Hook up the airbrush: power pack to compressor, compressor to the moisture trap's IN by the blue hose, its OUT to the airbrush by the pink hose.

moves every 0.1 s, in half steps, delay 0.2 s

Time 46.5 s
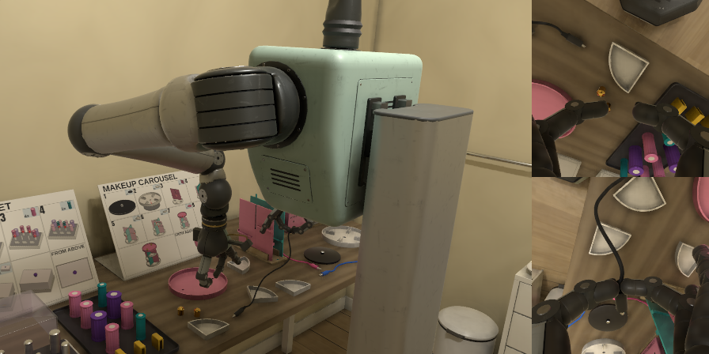C515 R527632577495600505405493532001t500490629i523578645m500508631r477578645e591523592 L477643519499600506470506405022t500521629i523399630m500481631r477399630e424543469

R539568538500502502500e517518491 L553538550502438500500
R534568533500504502500e507526493 L546538543502438500500
R527566526e502524498 L539534538502440500500
R522556519502502500500 L532528531502442500500
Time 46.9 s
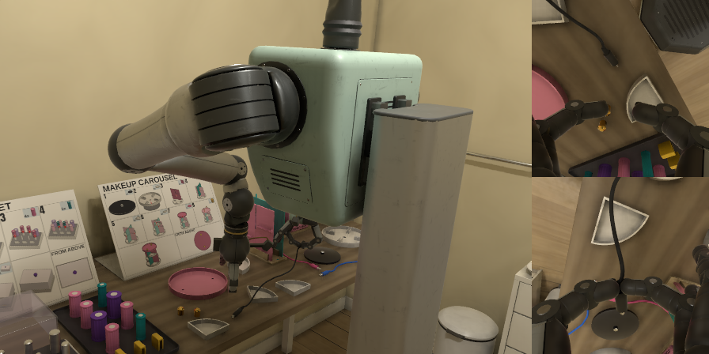C515 R536648586495600505406493533001t500490629i523578645m500508631r477578645e597528589 L488652531496600505517506402022t500521629i523399630m500481631r477399630e439552480

R520544513 L526522524502446502500
R516534509500502500500 L519516515502454502500
R511524506500502502500 L512508508502468500500
R506512501 L507504503500484500500
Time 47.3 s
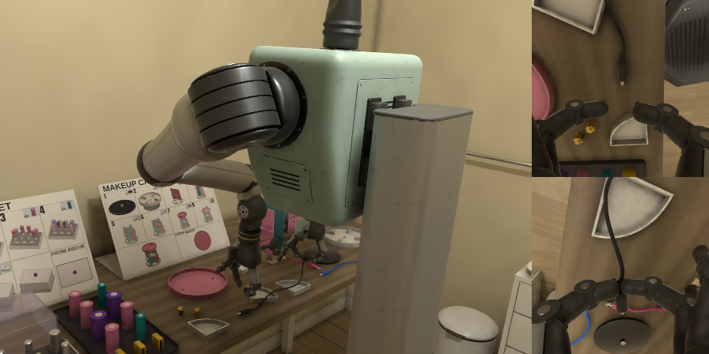C515 R541660590495600506407494535001t500490629i523578645m500508631r477578645e596534589 L495658538494600503559506420022t500521629i523399630m500481631r477399630e453561485

L502500498500496500500
hold
hold
hold
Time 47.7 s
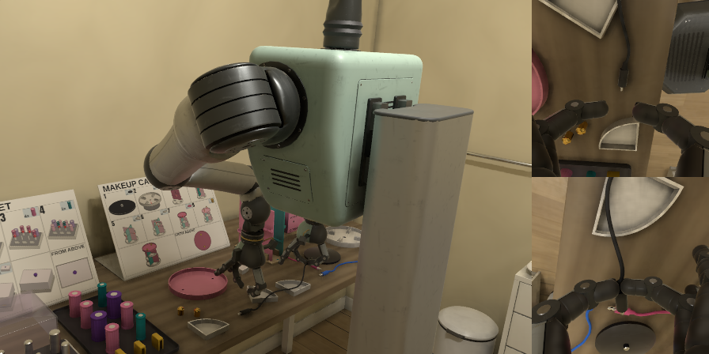C515 R542662591495600506407493535001t500490629i523578645m500508631r477578645e596534589 L495659538494600502565506424022t500521629i523399630m500481631r477399630e454562485

hold
R497498496
R495498497 L499498496
hold
hold
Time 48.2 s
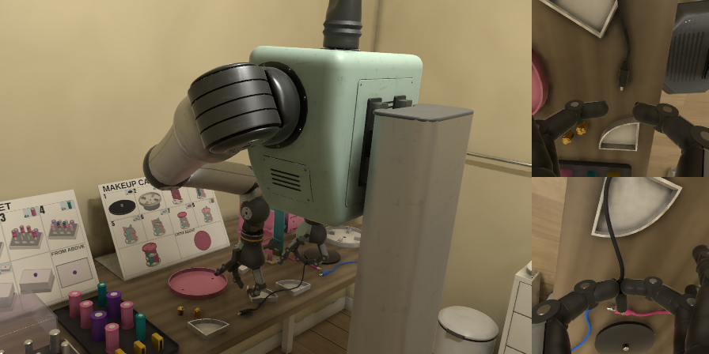C515 R541662591495600506407493535001t500490629i523578645m500508631r477578645e596534589 L495659538494600503565506424022t500521629i523399630m500481631r477399630e454562485

hold
L505512503502502500500
L512526508504504497500
L516536509504506497500
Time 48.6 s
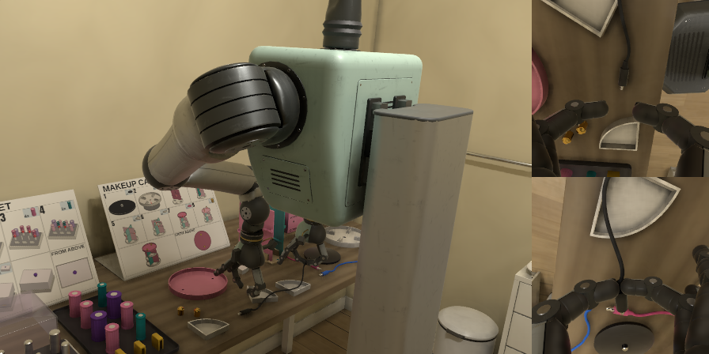C515 R541662591495600506407493535001t500490629i523578645m500508631r477578645e595534589 L495660539494600503565506424022t500521629i523399630m500481631r477399630e455562485

L516542511505508495500e523530492
L512542508505508495500e517540483
L507540503506508497500e513538481
R499496496 L504534501506506497500e510526486
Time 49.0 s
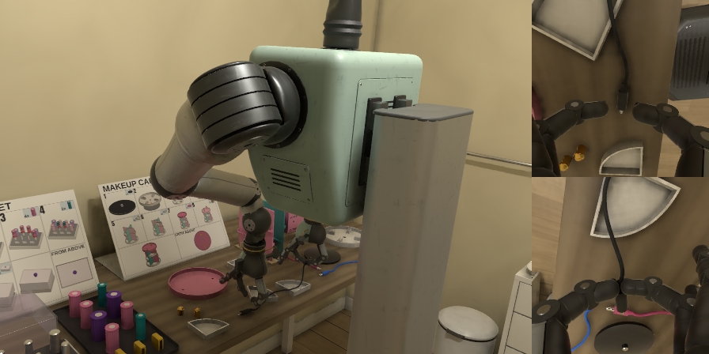C515 R541662591495600506407493535001t500490629i523578645m500508631r477578645e595534589 L499669541497600506561506421022t500521629i523399630m500481631r477399630e459569483

L502526500504504497500
L502518498
L501510496
hold
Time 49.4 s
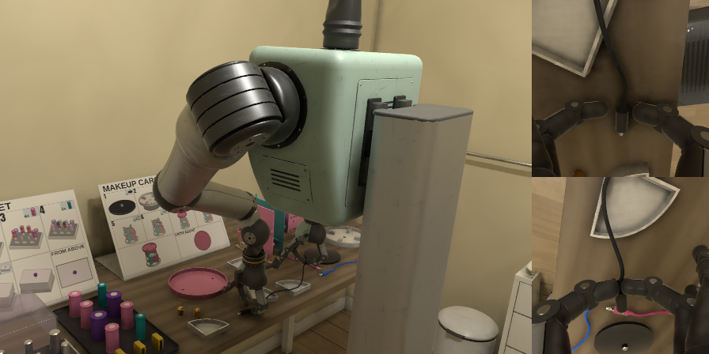C515 R541662591495600506407493535001t500490629i523578645m500508631r477578645e596534589 L499675542499600508558507419022t500521629i523399630m500481631r477399630e460572481

L499500496
hold
L500498498
Lt500498500i500499499m500502500r500499499
L502500500t500495500m500505500
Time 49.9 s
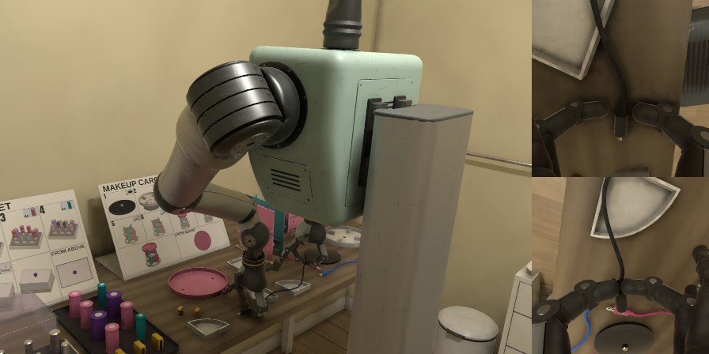C515 R541662591495600506407493535001t500490629i523578645m500508631r477578645e596534589 L499676542499600508558507419022t500521629i523399630m500481631r477399630e460573481

Lm500505500
L502500498t500496500m500505500
L500500498t500497500m500505500
Lt500497500m500505500
Lt500497500m500505500
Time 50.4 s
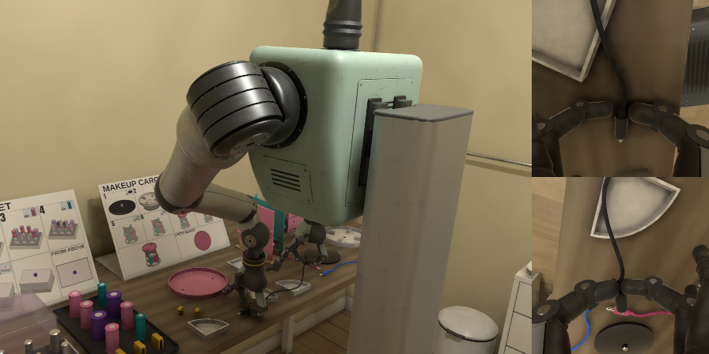C515 R541662591495600506407493535001t500490629i523578645m500508631r477578645e596534589 L500677542499600508558507419013t500516629i523399631m500486631r477399631e461573481

Lt500496500m500505500
L500498498t500496500m500505500
L500496498t500498498i500499499m500505496r500499499
L500492498t500495496i500502502m500511492r500502502
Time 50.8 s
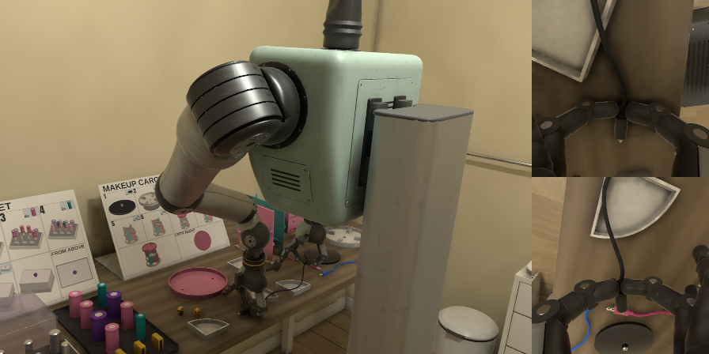C515 R541662591495600506407493535001t500490629i523578645m500508631r477578645e596534589 L500677542499600508558507419005t500514629i523399631m500491631r477399631e461573481

L500486498t500489493i500505504m500517488r500505504
L500480498500502500500i500507505m500516490r500507505e495500497
L500474498500508500500t500490495i500507505m500514492r500507505e493502495
L500468498500514500500t500493496i500507505m500510494r500507505e489496498
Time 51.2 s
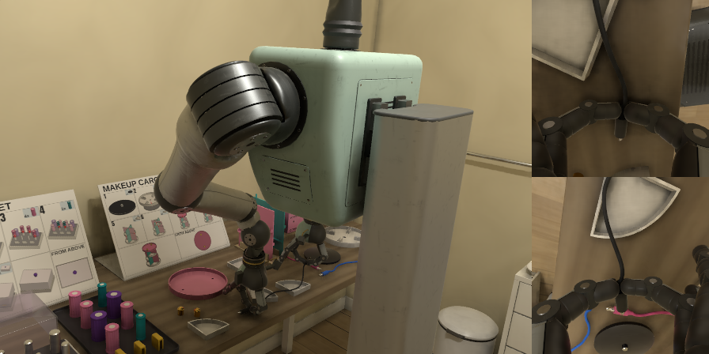C515 R541662591495600506407493535001t500490629i523578645m500508631r477578645e596534589 L500675542499600508558507419001t500513629i523402633m500494629r477402633e460572481

L502464498500518500500t500496498i500506504m500507497r500506504e489486504
L500468498500518500500t500497498i500502501m500505498r500502501
L500480498500512500500i500498499r500498499
Lt500496498i500497498m500506497r500497498
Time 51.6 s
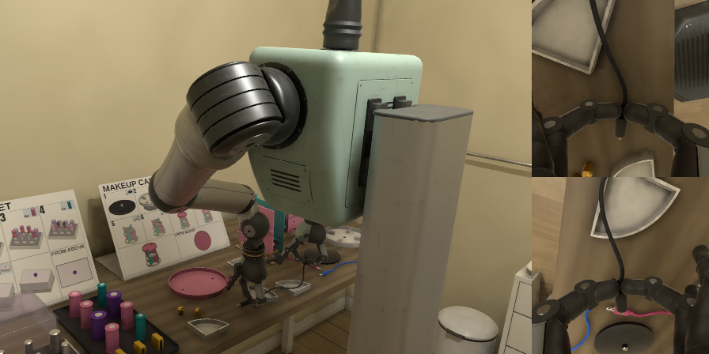C515 R541662591495600506407493535001t500490629i523578645m500508631r477578645e596534589 L500669542500600508550507414001t500512629i523411639m500493630r477411639e458572481

Lt500495497m500507496
Lt500494497i500498498m500508496r500498498
R499496496 L499496496500502500500t500494496i500500499m500509495r500500499
R491492483500498500500 L492488487500508500500t500493496i500502501r500502501
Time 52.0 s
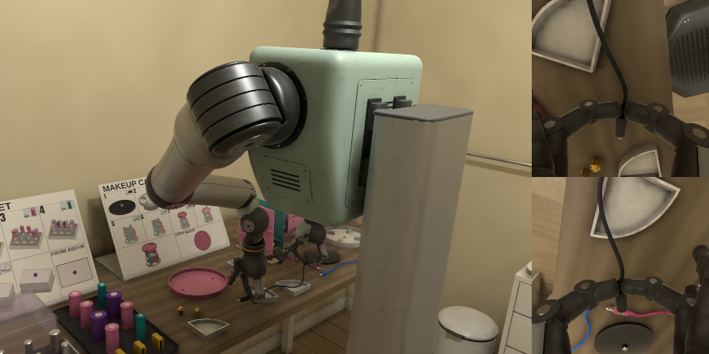C515 R541662591495600506407493535001t500490629i523578645m500508631r477578645e596534589 L499667542500600508546507411002t500513629i523409639m500493630r477409639e457570481

R478486469500494502500 L481478475500516502500i500504502m500510494r500504502
R468478455500490502500 L469470465498526502500
R462472444502488502500 L462464456496532503500t500492495i500504502m500512493r500504502
R451468429502486502500 L454458445497534505500i500503502r500503502e438460482
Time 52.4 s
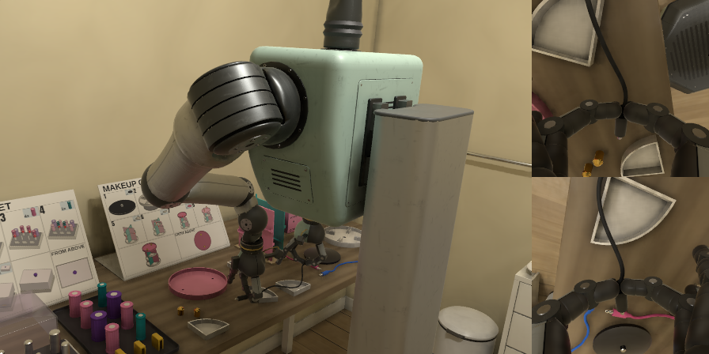C515 R539661588494600506406492534001t500490629i523578645m500508631r477578645e595534589 L498664540500600508540507409001t500512629i523411639m500494630r477410639e453570480

R441466417501486504500 L446458436499536504500t500491495i500503502m500513492r500503502e428442482
R438470409501488504500e432508516 L441464429499536504500i500503502r500503502e425430479
R441478407500488502500e419512514 L441472427496534503500t500494496m500509495e431442467
R439480407500486502500e408518510 L438480424496534503500t500496498i500498499m500505498r500498499e437460454
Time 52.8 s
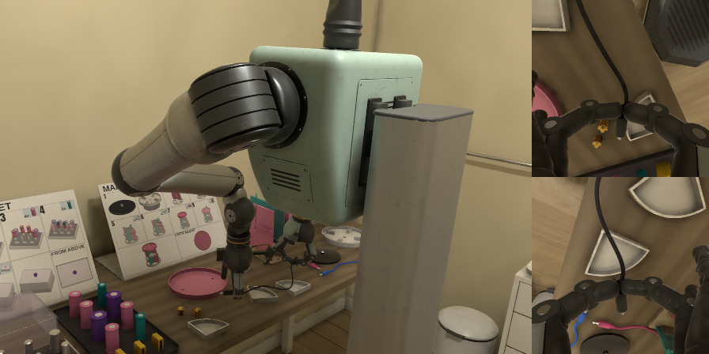C515 R528655573491599506403490524001t500490629i523578645m500508631r477578645e588535591 L488656529499600507515507401000t500512629i523414641m500494630r477414641e439561475

R439482409500486502500e404520507 L438488422497536505500i500494497r500494497
R440482411500488502500e396520500 L440490423499534504500t500495497i500494496m500507496r500494496
R441482409501488504500e388520489 L440488425499534504500
R439484407501486504500e383522480 L440488423499534504500t500494496i500499499m500509495r500499499
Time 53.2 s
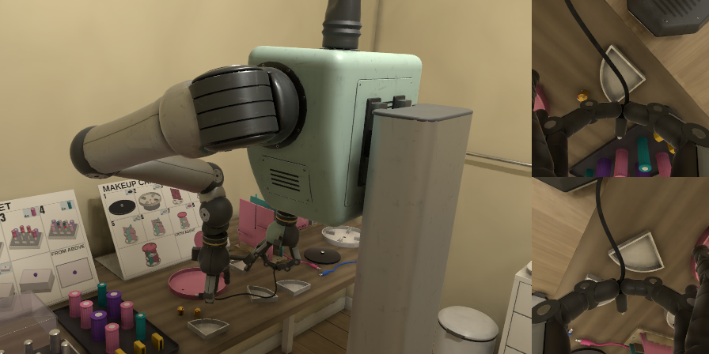C515 R514650554489599505402488514001t500490629i523578645m500508631r477578645e569539594 L474652513498600506488506401001t500512630i523414641m500493631r477414641e424551465

R441486407500486502500e381522472 L438488425501534504500e455482415
R443486406500488502500e382520462 L436486424501536504500t500493496i500501501m500510494r500501501e457484404
R446484410501488504500e391516456 L438488424501534504500e465476405
R451486417501488504500e405512454 L444492433501534506500t500492495i500503502m500511493r500503502
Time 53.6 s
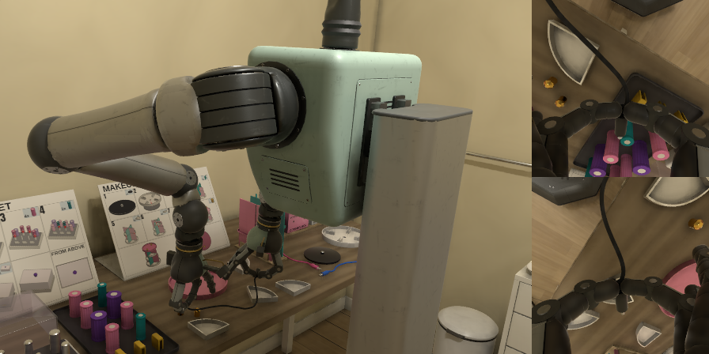C515 R501647534486599504401486504001t500490629i523578645m500508631r477578645e544544590 L461649497496600507463505407001t500512629i523410638m500494631r477410638e413546448

R457488430500488502500e421508457 L454494443501532504500
R467492449498490502500e447506465 L464496458501524504500t500491495i500504502m500513492r500504502
R475494462498492502500 L474496468500518502500t500491494i500504502m500514491r500504502
R488496480 L487496484500510502500i500504502r500504502
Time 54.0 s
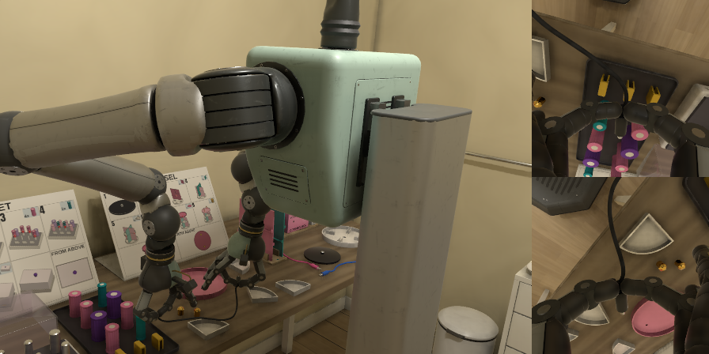C515 R490645517484599503401484496001t500490629i523578645m500508631r477578645e523546580 L448648483495600509441504420000t500512629i523413640m500494631r477412640e407541429

Lt500492495i500503502m500512492r500503502
Lt500495497i500500501m500508495r500500501
Li500497499r500497499
Lt500494497i500497498m500509495r500497498
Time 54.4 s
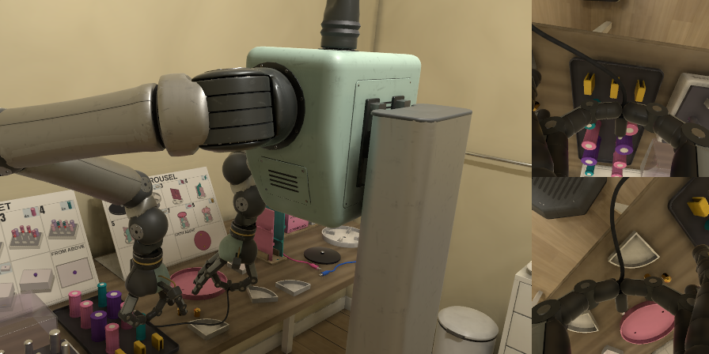C515 R486644511483598502402483492001t500490629i523578645m500508631r477578645e517547576 L444647478495599510434504425000t500512629i523417642m500494631r477417642e406539422

Lt500493496m500510494
R504498499
R504500501 L504500499m500512493
Lt500492495i500501501m500513492r500501501
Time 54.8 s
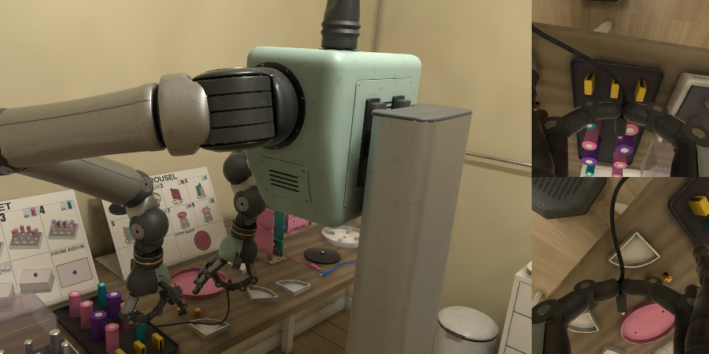C515 R486644511483598502402483492001t500490629i523578645m500508631r477578645e518547576 L444647479495599509434504425000t500512629i523414641m500494631r477414641e406539423

hold
Lt500491494i500503502m500514491r500503502
hold
Lt500490494i500503502m500515490r500503502 B500499500
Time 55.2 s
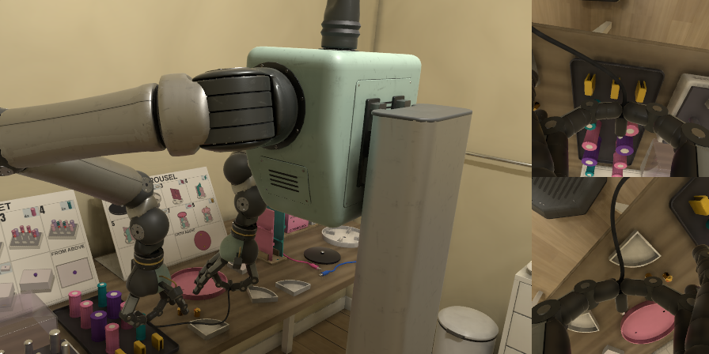C515 R487644512483598502402483492001t500490629i523578645m500508631r477578645e518547576 L445648479495599509434504425000t500512629i523415641m500494631r477415641e406539423

B501495499
Lt500490493i500503501m500516489r500503501 B501489499
B501482498
B502476497
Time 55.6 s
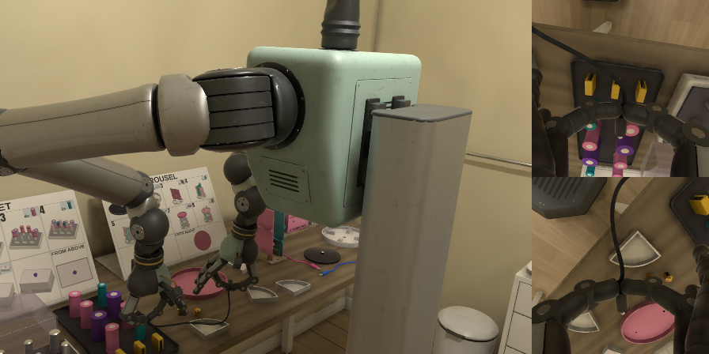C515 R487644512483598502402483493001t500490629i523578645m500508631r477578645e518547577 L445648479495599510434504425000t500511629i523417643m500494631r477417643e406539424

Lt500490494i500503501r500503501 B502470496
B502465495
B503459495
B504454494
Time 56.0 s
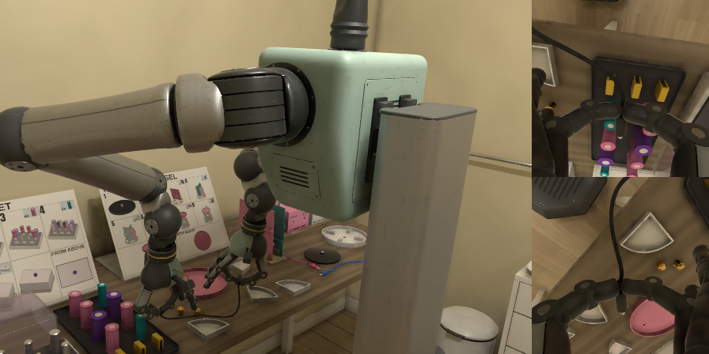C515 R493644521483598502402483493001t500490629i523578645m500508631r477578645e526547586 L451648488495599510433504426000t500511629i523420644m500494631r477420644e412539433

B504450494
B504446493
B504441492
B504438492
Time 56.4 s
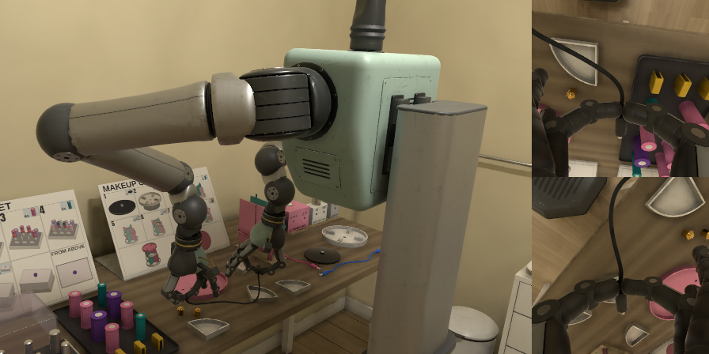C515 R507644540483598502402483495001t500490629i523578645m500508631r477578645e543547607 L465648508495599510432504427000t500511629i523422645m500494631r477422645e426539457

B504434491
B504432491
B505431491
B505428491
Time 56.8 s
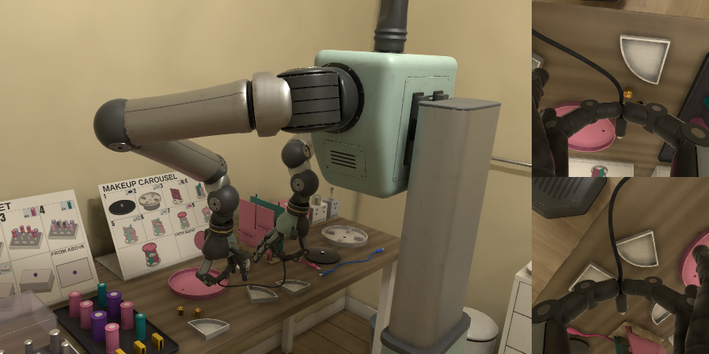C515 R523644560483598503401483497001t500490629i523578645m500508631r477578645e558547624 L480648529495599510430504428000t500511629i523422645m500494631r477422645e439539476

L502498502 B505429491
B505426490
R504498499 B505427490
B505427490
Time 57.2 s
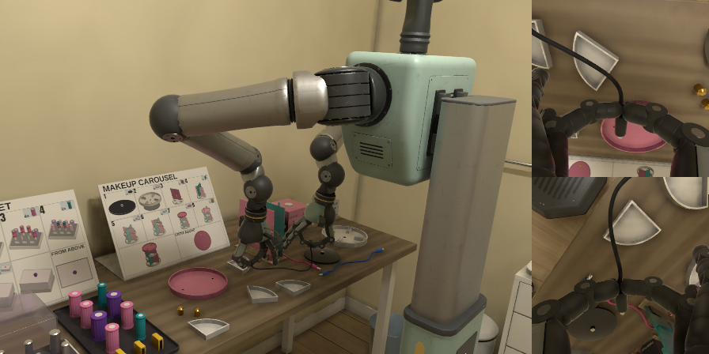C515 R545644586483598503401483500001t500490629i523578645m500508631r477578645e581547648 L500648556496599510428504430000t500511629i523422645m500494631r477422645e457539504

B505429491
B505429491
B504432491
B504434491
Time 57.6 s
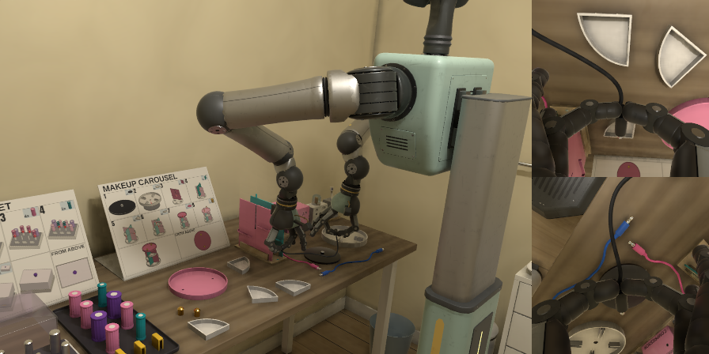C515 R567644612483598504402483503001t500490629i523578645m500508631r477578645e606547673 L522647584496599510426504432000t500511629i523422645m500494631r477422645e478539532

B504437492
B505440492
B504445493
B504449493
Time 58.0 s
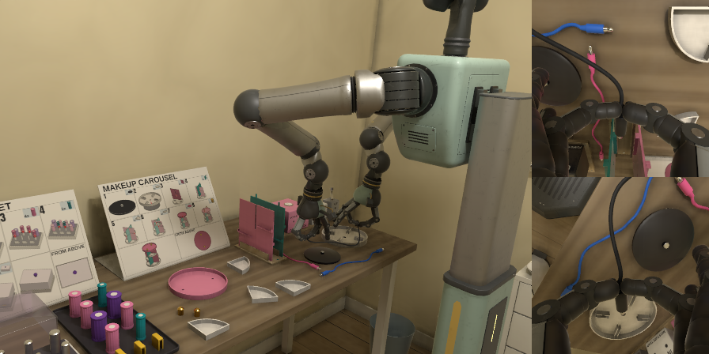C515 R589644635483598504402483506001t500490629i523578645m500508631r477578645e629547695 L543647608496599510425503434000t500511629i523422645m500494631r477422645e497539557

B503453494
B503459495
B502463495
B502469496
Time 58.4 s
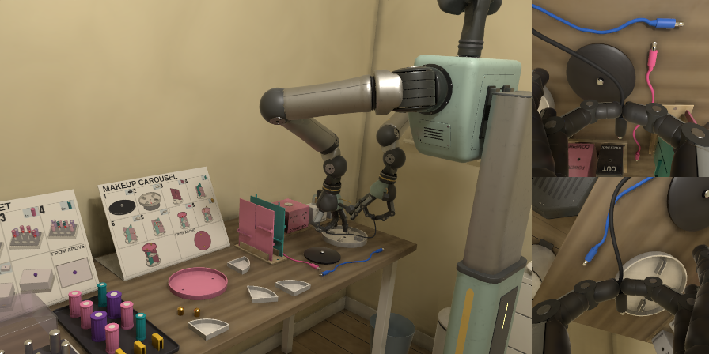C515 R606644653483598504402483508001t500490629i523578645m500508631r477578645e647547711 L559647627496599510423503436000t500511629i523422645m500494631r477422645e512539577

B502473497
B502479497
B501486498
B501492499
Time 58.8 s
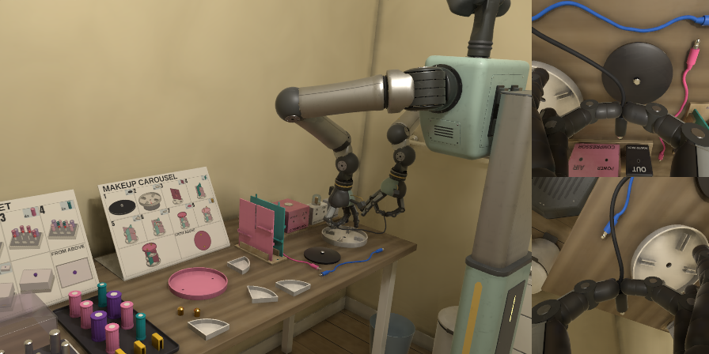C515 R617644663483598505402483509001t500490629i523578645m500508631r477578645e659547722 L570647638496599510422503437000t500511629i523422645m500494631r477422645e522539589

hold
R499498496502500500500
hold
hold
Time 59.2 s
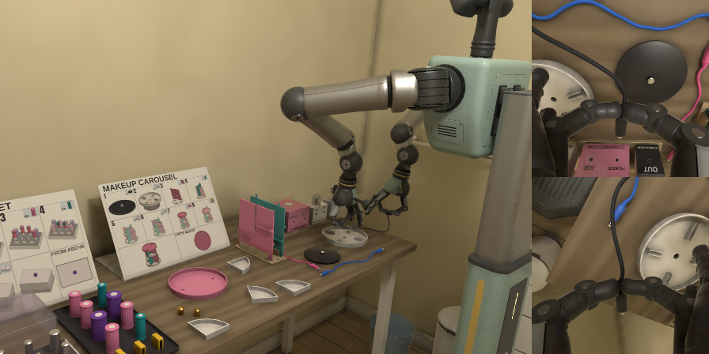C515 R620644666483598505402483509001t500490629i523578645m500508631r477578645e662547725 L573647641496599510422503437000t500511629i523422645m500494631r477422645e525539593

hold
hold
R487500506 L483502509498498500500
R468504512500502502500 L462506517
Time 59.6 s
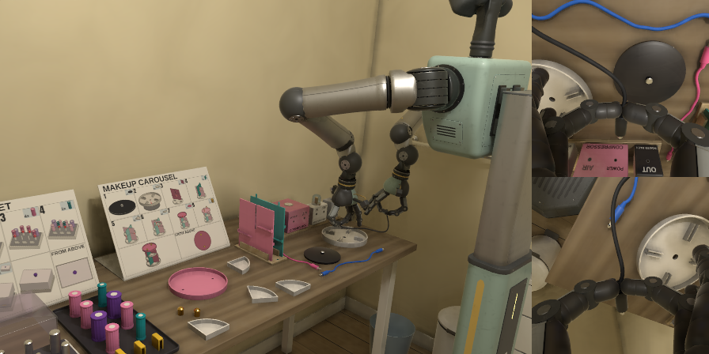C515 R620644666483598505402483509001t500490629i523578645m500508631r477578645e661547724 L573647641496599510422504437000t500511629i523422645m500494631r477422645e525539592

R452512516 L445514522496496499500
R442520518500504502500 L435522525496494499500
R434524518500504502500 L428528529496492499500
R428526519498504502500e473508482 L418532531494492499500e504502513
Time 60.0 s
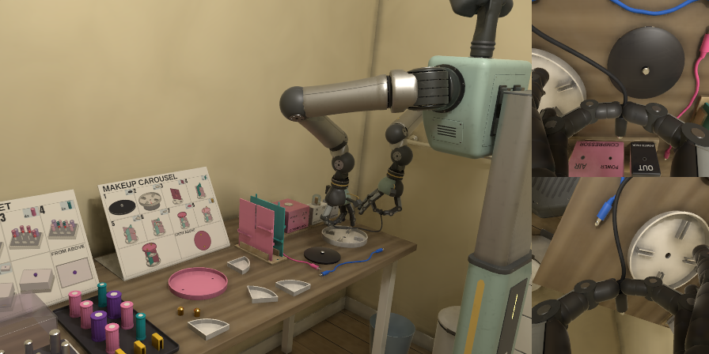C515 R612646669483598506402482510001t500490629i523578645m500508631r477578645e659548723 L563650645497600508424502435000t500511629i523422645m500494631r477422645e525539591

R429526523501504504500e473506482 L418530532494494499500e506504523
R429522526501504504500e474508480 L421530536496494499500e509508529
R440518527500504502500e479506483 L434528538498494498500
R448514529501504504500e484502489 L446524538498496500500
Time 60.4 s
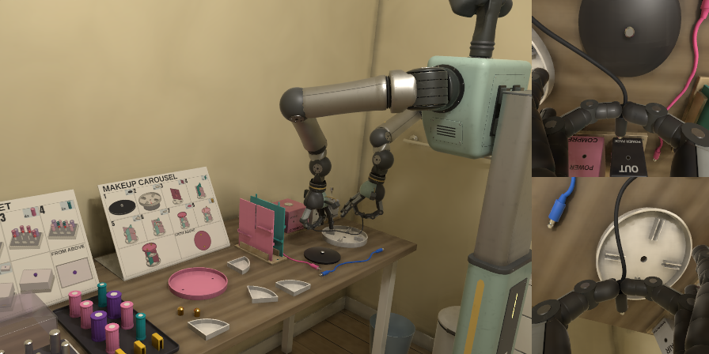C515 R598651673482598506403481513001t500490629i523578645m500508631r477578645e655549720 L548656651498600503427501432000t500511629i523422645m500494631r477422645e525540594

R462510527501504504500 L459518535
R474506523 L471514529
R484502515 L483508519
R493500507 L492504512
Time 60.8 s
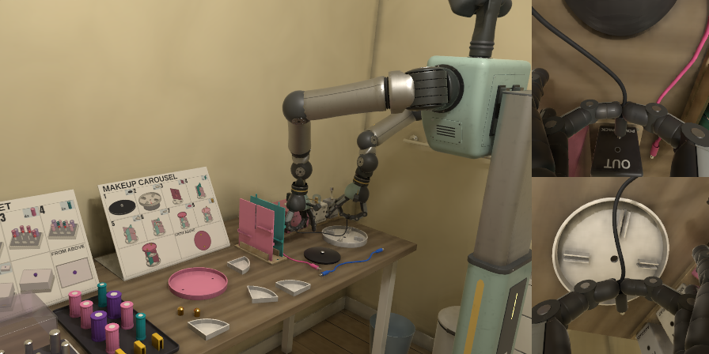C515 R586655680481598507403480516001t500490629i523578645m500508631r477578645e651550717 L535662659499600501429500430000t500511629i523422645m500494631r477422645e528542601

R498498502
hold
hold
hold
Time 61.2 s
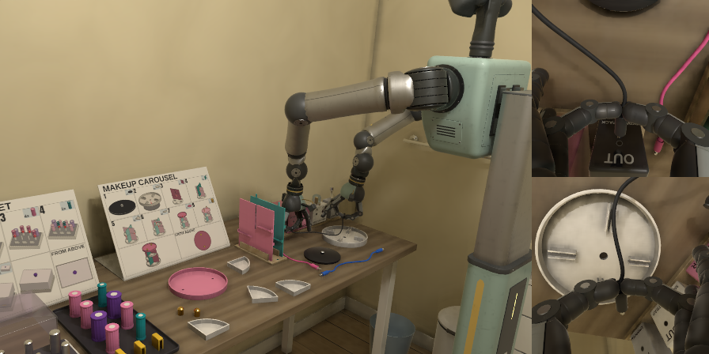C515 R583656682480598507404479516001t500490629i523578645m500508631r477578645e650551716 L532664662498600502429500430000t500511629i523422645m500494631r477422645e530544603

hold
hold
R504498501
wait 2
L502498500
hold
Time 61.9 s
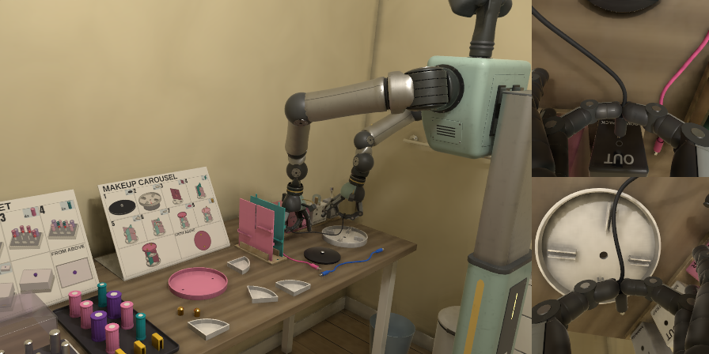C515 R583656682480598507404479516001t500490629i523578645m500508631r477578645e650551717 L532664662498600502429500430000t500511629i523422645m500494631r477422645e530544603

hold
L502500500497500496500
L500500500
L498500502497500496500
L496498503
L495498505
